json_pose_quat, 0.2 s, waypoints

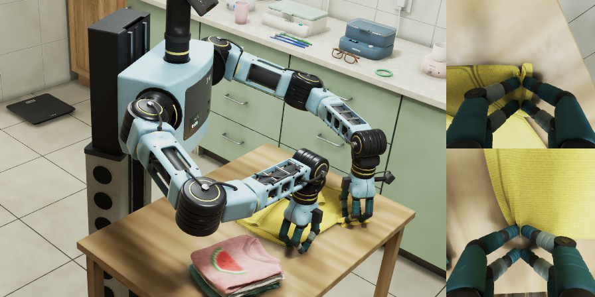R 444 -158 815, 0 0 -100, 46 89 0, 1, tips 19 -9 129, 19 8 129, -19 6 129, -19 -7 129. L 554 16 814, 0 0 -100, 53 -85 0, 0, tips 19 9 129, 19 -7 128, -19 -8 129, -19 8 129. Base. Camera 612 -1409 1766, -25 84 -49, 94 32 7
{"right": {"position": [0.444, -0.158, 0.815], "rotation": [0.002, 0.235, 0.972, -0.002], "gripper": 0.001, "thumb": [0.019, -0.009, 0.129], "index": [0.019, 0.008, 0.129], "middle": [-0.019, 0.006, 0.129], "ring": [-0.019, -0.007, 0.129]}, "left": {"position": [0.554, 0.016, 0.814], "rotation": [0.000, -0.961, -0.276, 0.000], "gripper": 0.000, "thumb": [0.019, 0.009, 0.129], "index": [0.019, -0.007, 0.128], "middle": [-0.019, -0.008, 0.129], "ring": [-0.019, 0.008, 0.129]}, "base": [0.000, 0.000, 0.000]}

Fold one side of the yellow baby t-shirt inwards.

{"right": {"position": [0.445, -0.157, 0.812], "rotation": [-0.001, 0.239, 0.971, 0.000], "gripper": 0.000, "thumb": [0.019, 0.001, 0.125], "index": [0.019, -0.007, 0.122], "middle": [-0.019, -0.008, 0.122], "ring": [-0.019, 0.007, 0.122]}, "left": {"position": [0.553, 0.017, 0.812], "rotation": [0.001, -0.960, -0.280, 0.002], "thumb": [0.019, -0.007, 0.121], "index": [0.019, 0.017, 0.114], "middle": [-0.019, 0.017, 0.114], "ring": [-0.019, -0.017, 0.114]}}
